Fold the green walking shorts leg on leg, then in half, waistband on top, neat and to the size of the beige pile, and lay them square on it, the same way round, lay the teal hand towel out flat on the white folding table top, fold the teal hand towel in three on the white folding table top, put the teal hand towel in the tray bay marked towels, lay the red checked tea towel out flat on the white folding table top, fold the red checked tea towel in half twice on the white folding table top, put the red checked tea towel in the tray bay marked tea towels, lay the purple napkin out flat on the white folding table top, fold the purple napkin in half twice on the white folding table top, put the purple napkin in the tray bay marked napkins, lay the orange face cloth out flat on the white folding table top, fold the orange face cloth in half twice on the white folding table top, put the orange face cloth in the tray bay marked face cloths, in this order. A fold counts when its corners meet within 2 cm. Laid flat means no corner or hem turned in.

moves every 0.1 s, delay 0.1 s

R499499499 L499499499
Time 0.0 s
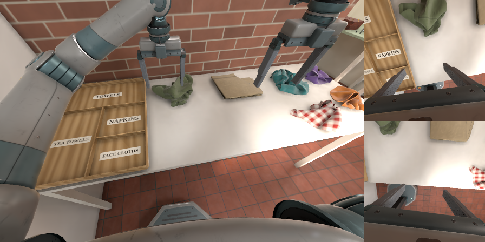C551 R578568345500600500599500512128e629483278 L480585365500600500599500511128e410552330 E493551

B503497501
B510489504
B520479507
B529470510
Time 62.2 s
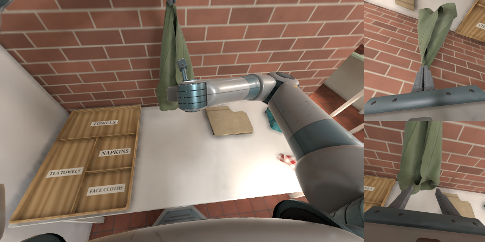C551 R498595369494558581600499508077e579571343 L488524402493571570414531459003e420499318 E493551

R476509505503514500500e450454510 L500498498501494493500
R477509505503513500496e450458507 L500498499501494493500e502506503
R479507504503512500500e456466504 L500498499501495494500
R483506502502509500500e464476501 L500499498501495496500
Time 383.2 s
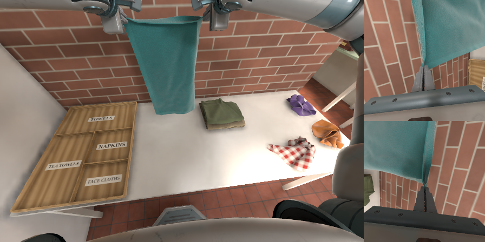C551 R521539416488541590495409541003e609524330 L441538406489541591505591459003e376506301 E493551

R482529549 L477528547
R483532548 L479533547500499501500
R485533545e470522518 L481536546
R490531540e474519515 L483533540
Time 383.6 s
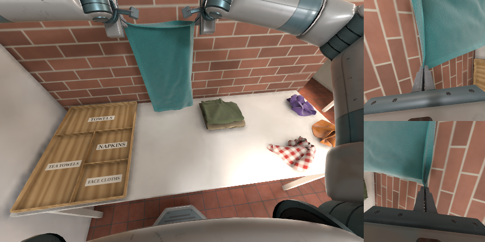C551 R514548433488541590495409541003e598531337 L434548423489541590505591459003e378515307 E493551

R494525532 L487528530
R498517520 L491518518
hold
hold
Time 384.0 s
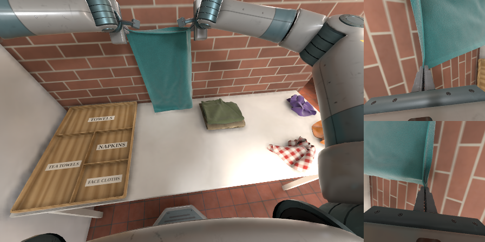C551 R511556442487541590495409541003e594535339 L431556432489541590505591459003e379520309 E493551

hold
hold
hold
hold
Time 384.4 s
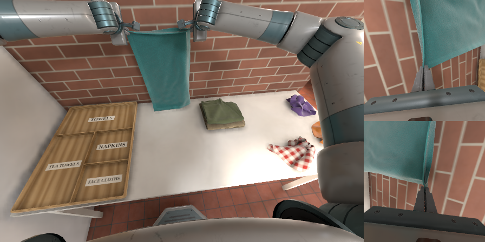C551 R511557444487541590495409540003e593536340 L431557433489541591505591459003e379521310 E493551

hold
hold
L497500498
R503499499
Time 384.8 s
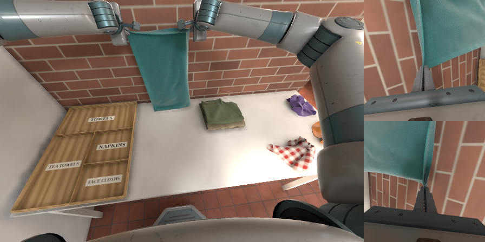C551 R511557444487541590495409541003e593536339 L431557433489541591505591459003e379521310 E493551

hold
hold
hold
hold
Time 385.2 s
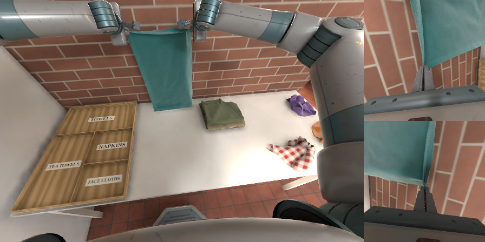C551 R511557444487541590495409541003e593536339 L430557433489541591505591459003e379521310 E493551

hold
hold
hold
hold
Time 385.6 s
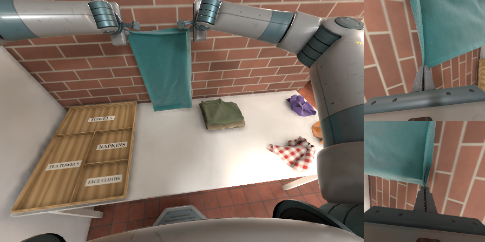C551 R511557444487541590495409541003e593536339 L430557433489541591505591459003e379521310 E493551

hold
hold
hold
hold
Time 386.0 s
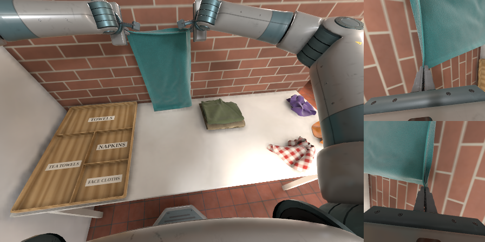C551 R511557444487541590495409541003e593536339 L430557433489541591505591459003e379521310 E493551

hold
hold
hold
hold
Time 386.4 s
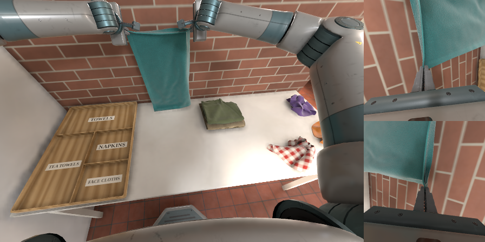C551 R511557444487541590495409541003e593536339 L430557433489541591505591459003e379521310 E493551

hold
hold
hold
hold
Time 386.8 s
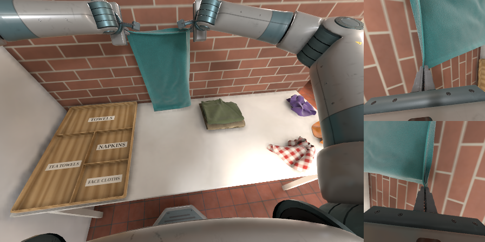C551 R511557444487541590495409541003e593536339 L430557433489541591505591459003e379521310 E493551

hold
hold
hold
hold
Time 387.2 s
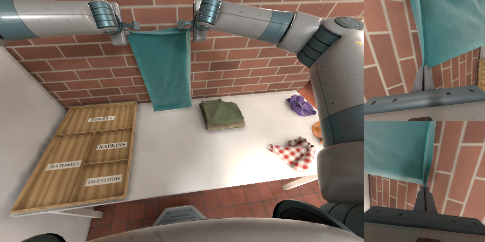C551 R511557444487541590495409541003e593536339 L430557433489541591505591459003e379521310 E493551

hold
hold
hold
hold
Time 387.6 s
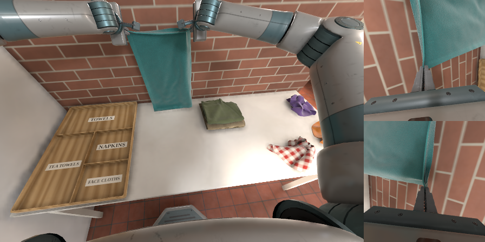C551 R511557444487541590495409541003e593536339 L430557433489541591505591459003e379521310 E493551

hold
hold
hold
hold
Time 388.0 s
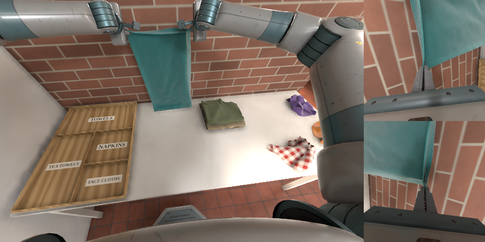C551 R511557444487541590495409541003e593536339 L430557433489541591505591459003e379521310 E493551

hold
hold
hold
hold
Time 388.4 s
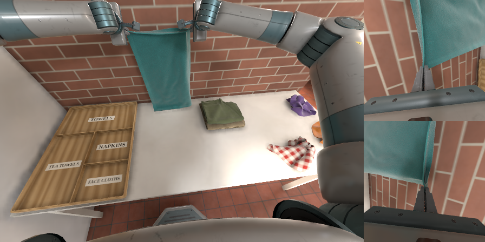C551 R511557444487541590495409541003e593536339 L430557433489541591505591459003e379521310 E493551

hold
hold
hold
R502491502 L496491501
R500481505 L495482504
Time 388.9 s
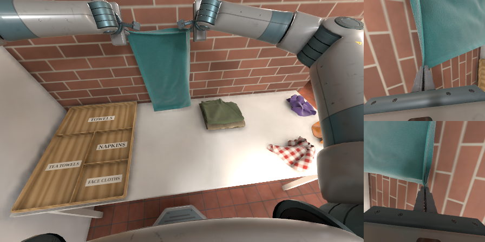C551 R511557444487541590495409541003e593536339 L430557433489541591505591459003e379521310 E493551

R498469509 L493469508
R496462511 L491463510e511485500
R496463511 L491463510e511485500
R497468509 L492468508e510488501
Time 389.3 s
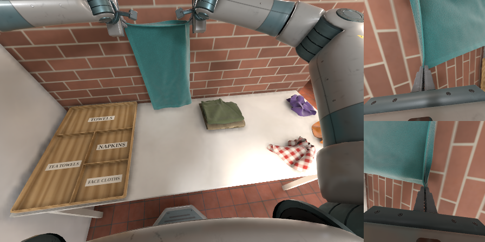C551 R509546447487541590495409541003e588530340 L429547437489541590505591459003e381516309 E493551

R500478505 L494479505e507493502
L496488502e505498502
Le504501502
hold
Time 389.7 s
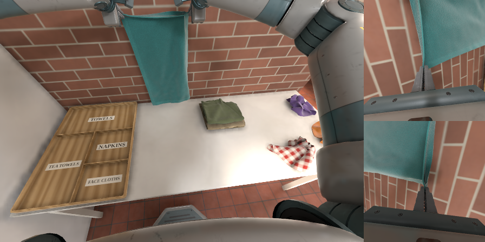C551 R508541449487541590495409541003e586527340 L428541438489541590505591459003e383513309 E493551

hold
hold
hold
hold
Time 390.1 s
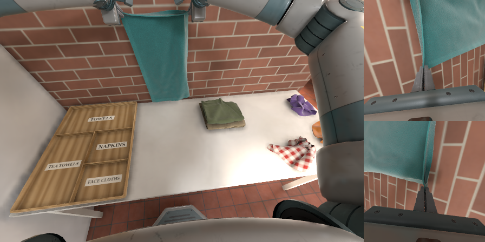C551 R508541449487541590495409540003e586527340 L428541438489541591505591459003e383513309 E493551

hold
hold
hold
hold
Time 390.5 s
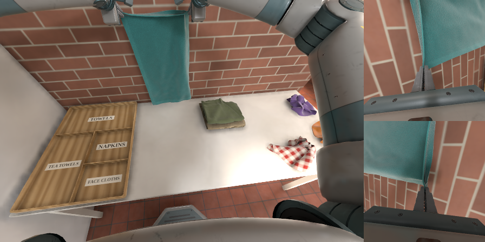C551 R508541449487541590495409540003e586527340 L428541438489541591505591459003e383513309 E493551

hold
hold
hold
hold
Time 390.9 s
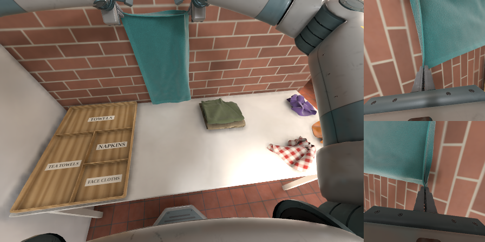C551 R508540449487541590495409540003e586527340 L428541438489541591505591459003e383513309 E493551

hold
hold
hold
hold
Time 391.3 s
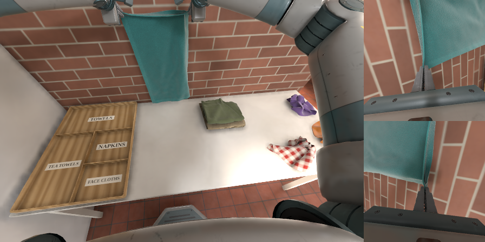C551 R508541449487541590495409540003e586527340 L428541438489541591505591459003e383513309 E493551

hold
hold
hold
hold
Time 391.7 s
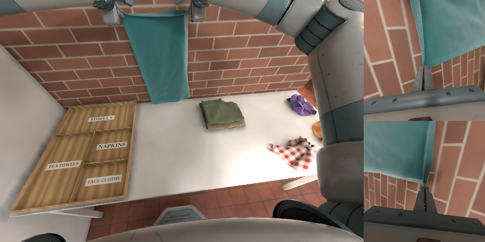C551 R508541449487541590495409540003e586527340 L428541438489541591505591459003e383513309 E493551

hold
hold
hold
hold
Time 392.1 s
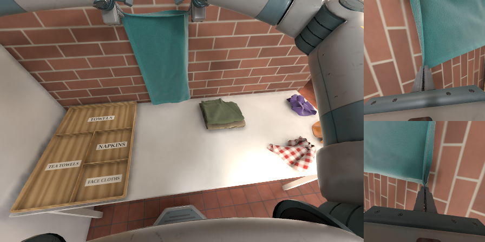C551 R508541449487541590495409540003e586527340 L428541438489541591505591459003e383513309 E493551

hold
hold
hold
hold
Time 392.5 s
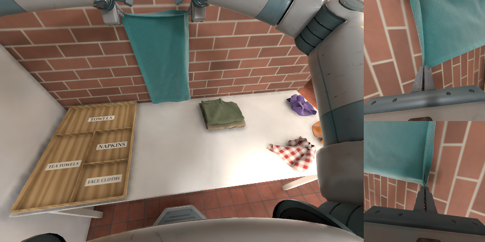C551 R508541449487541590495409540003e586527340 L428541438489541591505591459003e383513309 E493551

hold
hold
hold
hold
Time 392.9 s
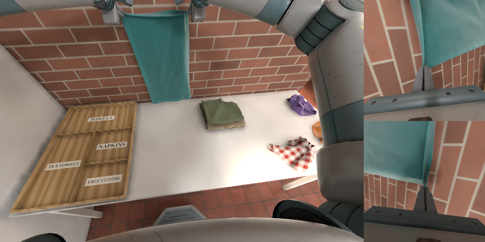C551 R508540449487541590495409540003e586527340 L428541438489541591505591459003e383513309 E493551

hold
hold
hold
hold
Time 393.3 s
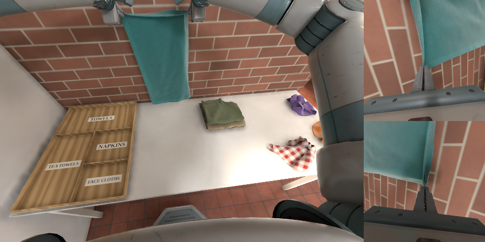C551 R508540449487541590495409540003e586527340 L428541438489541591505591459003e383513309 E493551

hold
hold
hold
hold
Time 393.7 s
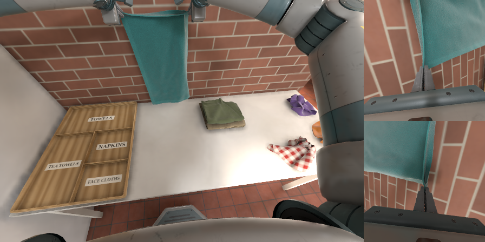C551 R508540449487541590495409540003e586527340 L428541438489541591505591459003e383513309 E493551

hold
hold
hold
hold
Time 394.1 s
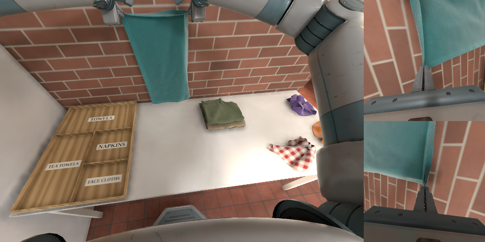C551 R508540449487541590495409540003e586527340 L428541438489541591505591459003e383513309 E493551

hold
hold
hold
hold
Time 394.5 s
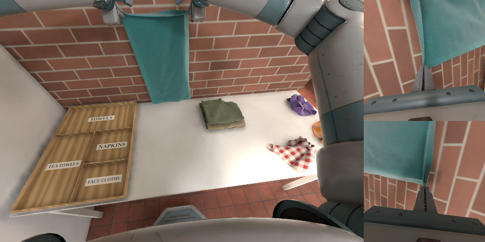C551 R508540449487541590495409540003e586527340 L428541438489541591505591459003e383513309 E493551

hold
R505508491499501500500 L500508491499499500500
R507517482497501499500 L503516482497499500500
R509529471495501499500e516508497 L506528470495499500500
R511538462494501499500e521510496 L507536462494499500500
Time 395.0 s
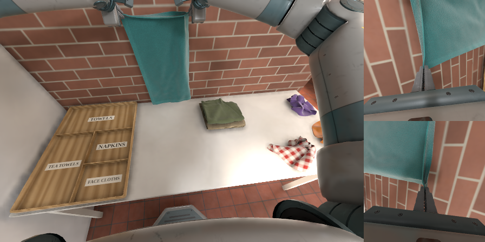C551 R508542447487542590495409541003e588528339 L428543436489542590505591458003e382513309 E493551

R512543455492501499500e523511495 L508542455492499499500
R512544451491501499500e522511494 L507544452491499499500
R512545449489501498500 L505545449490499499500
R512546447489501498500 L503547448489499499500e485508491
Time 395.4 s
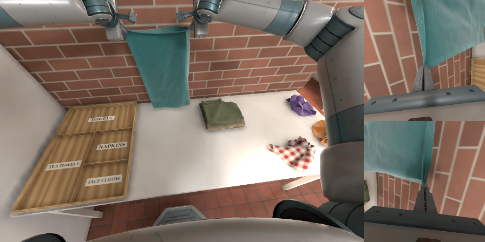C551 R511555435488548587494412547003e595531338 L431555424489548587506588452003e377515306 E493551

R512547446489501498500 L502548446489499499500e485507491
R511547444489501498500 L503548444488499499500
R510548445488501498500 L504549444488499499500
R510548446488501498500 L505549445488499499500
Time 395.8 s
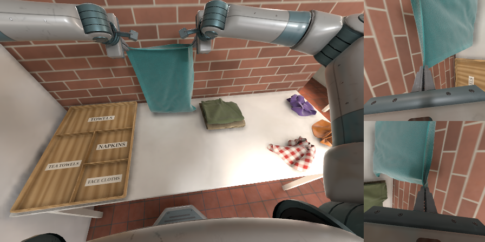C551 R513568419488557581493418556003e602534336 L433568409490557582507582443003e372517303 E493551

R510550447489501498500 L505550446489499499500
R511553447489501498500 L505552446489499500500e493514500
R511554447489501498500 L505553445489499500500e494514501
R511554447489501497500 L504553445489499500500e495515501
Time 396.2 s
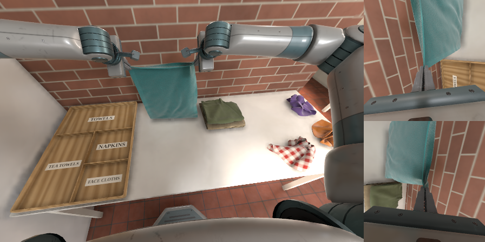C551 R516585401489567574492425566003e607541334 L435585391491567574508575434003e368522302 E493551

R510553447489501497500e507518498 L504555446489499499500e495519502
R509553447489501498500e505520499 L502556447489499499500e496522504
R508554446489501498500e503521500 L503556448489499499500e497524505
R507555446489501498500 L504555447489499500500e499525507
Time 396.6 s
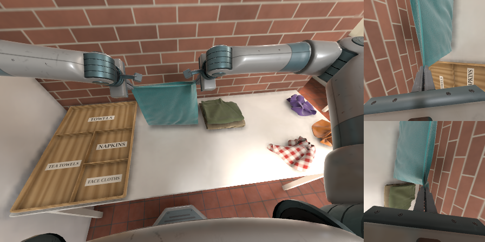C551 R518601385490574566491433574003e609547334 L437602375493574567509567426003e366528302 E493551

R507555447490501498500 L504556447489499500500e501527508
R508554448490501497500 L505556448490499500500e502529509
R509553449491500498500 L505556448490499500500e502531509
R510554448491500498500 L505557447490499500500e503534510
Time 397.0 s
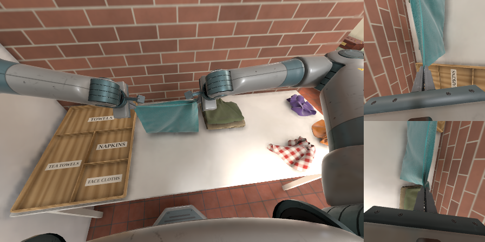C551 R519618370491581559490441580003e609555334 L439618360493581559510559420003e366537304 E493551

R511555448491500498500 L506557447491500499500e505537509
R511557447491501498500 L507557447491499499500
R510558447491501498500 L507557446491499500500
R509557447491501498500 L506555446491499500500
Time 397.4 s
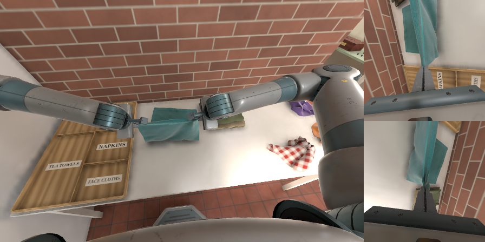C551 R521633356492585552489447584003e610563333 L441634346494585552511553416003e366545306 E493551

R508556447491501498500 L504554447491500500500
R508555447491500498500 L503553447491500500500
R507554447491500498500e495540492 L502551448491500500500e505542500
R506553448492500498500e494539492 L503548448491500499500e506541499
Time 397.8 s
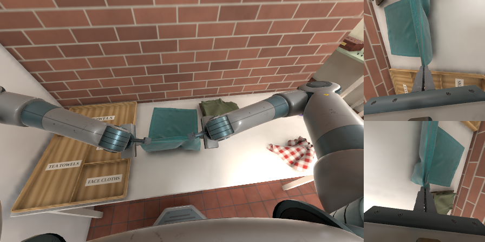C551 R523650341493589545489455589003e609576331 L443650331495589545511545411003e368559308 E493551

R506552449492500498500 L504546450491499499500e507540498
R506550451492500498500 L505545452492499500500e509541498
R507546454 L506544455494500500500e508547494
R507543457 L505543457496500500500e504555485
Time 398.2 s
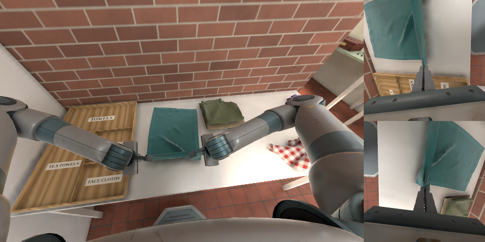C551 R525666326494593537488462592003e607588329 L444665317496593537512537408003e370572308 E493551

R507540461 L503540461e501554481
R507538464 L501537464e502547481
R507536467 L502536467e503544481
R507534470 L503535469e501546475
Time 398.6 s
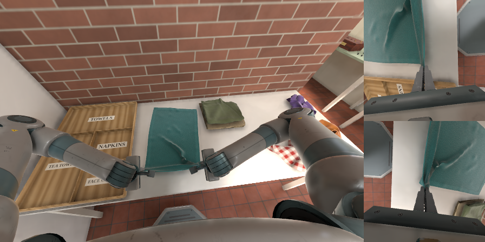C551 R526678314494594535488465593003e606599324 L446677305496594534512534407003e371588303 E493551

R506529474 L503531472e501541476
R504522479 L502525478
R503514485 L501516485
hold
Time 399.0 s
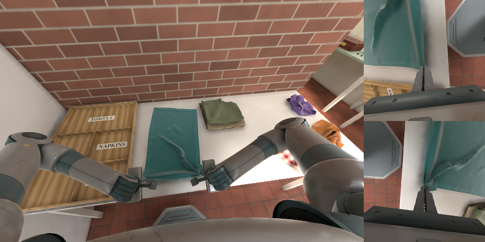C551 R527689306494594535488465593003e605608319 L447688297496594534512534407003e372602296 E493551

L500504495
hold
R502501497
hold
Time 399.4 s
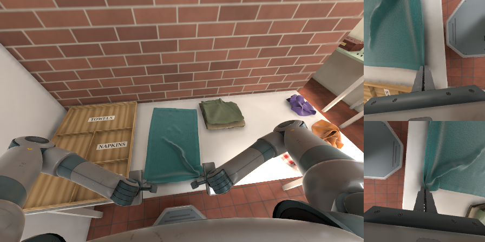C551 R527690305494594535488465593003e605609318 L447689296496594534512535407003e372603296 E493551

R501500496499501499500 L498500497
R498499493498502499500 L495499499499502501500
R494497489497504499500 L490498500499503501500
R489497484496506499500 L485497500499506501500e480489488
R485497480496508499500 L481498498500507500500e473490478
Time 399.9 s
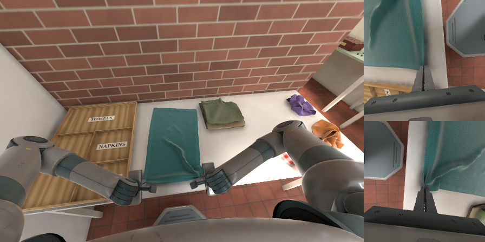C551 R527690304495594534489466593003e604609319 L446689296496594534510534407003e371602295 E493551

R483500476496508499500 L479500496500508500500e471491474
R484502475496508499500 L479502494500507500500e472493472
R486504477496507499500 L483505494500506501500e477496474
R490505482497505499500 L487506494500505501500e482499477
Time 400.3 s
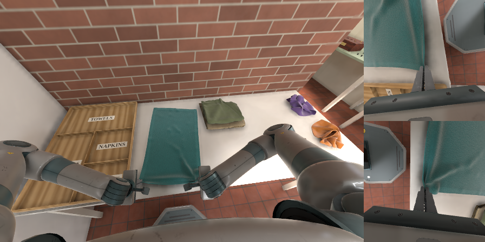C551 R521689298498595530498470595003e595617318 L440689296500594534502534406003e361598286 E493551

R494504487 Le489500485
L495503496
hold
hold
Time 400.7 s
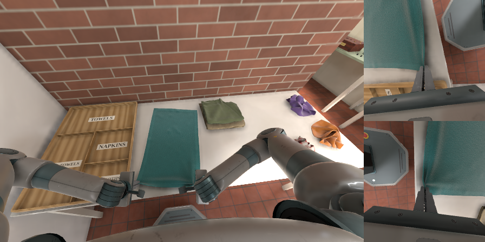C551 R518691295499596528500472596003e592619317 L438691295501594535499535406003e359599283 E493551

hold
R503499496499501499514 L500499497499500500515
R503497494499501499527 L500497495499500500527
R502492493497501500500 L501493494496500500500
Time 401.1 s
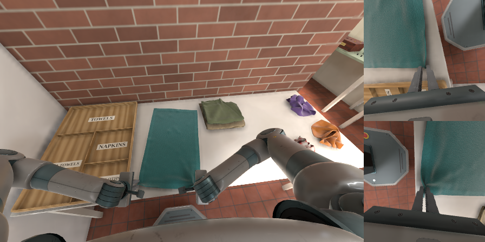C551 R519691294500596528501472596024e592620317 L437691295500594534499534406029e359599282 E493551

R502486493495500500508 L501487494493500500508
R502478495491501500500 L501478497488501501500
R502472495488501500500 L500470499483501501500
R501471497488501501500 L500468502483502501500
